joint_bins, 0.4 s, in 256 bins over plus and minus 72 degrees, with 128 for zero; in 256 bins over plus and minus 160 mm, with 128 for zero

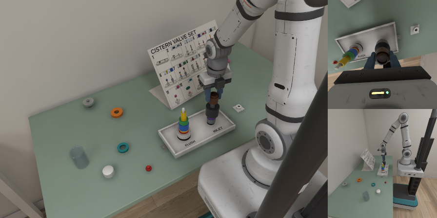R joints 1 8 139 0 33 5, 388 -8 966, 0 0 -100, -12 -99 0, 38. Torso joints 520. Base. Camera -195 442 1627, 66 -27 -70, -43 -90 -7

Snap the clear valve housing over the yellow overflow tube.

128 128 128 128 128 128 119 128 128 128 128
